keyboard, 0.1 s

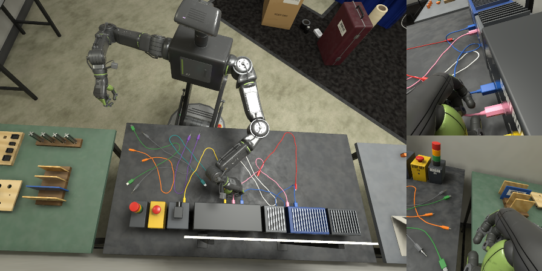R -393 1028 617, 35 92 -14, -35 -1 -94, 4, tips 17 33 106, 18 61 108, 6 44 74, -10 40 66, -21 39 59. L 221 1205 183, 4 92 -38, -99 -1 -14, 4, tips 17 -33 106, 18 -61 108, 6 -43 73, -10 -41 64, -22 -40 56. Base. Camera 1258, 5 92 40, 100 -6 0

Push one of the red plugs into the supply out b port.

L> d13 r12 w10 e1 middle 0 0 2
